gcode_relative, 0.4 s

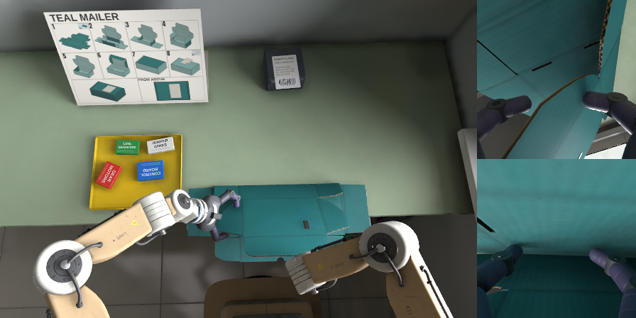R 450 -87 836, 77 0 -64, 0 100 0, 72, tips 0 -44 146, 0 44 146. L 421 100 886, 1 -58 -82, 93 -31 22, 49, tips 0 34 133, 0 -32 130. Base. Camera 264 91 1930, 30 -1 -96, -4 -100 0

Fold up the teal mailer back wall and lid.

T1 G91 G1 X0.0 Y0.0 Z0.0 A0.0 B0.0 C0.0 S75.3
T2 G91 G1 X9.4 Y-2.2 Z9.0 A-1.2 B3.3 C4.5 S46.8
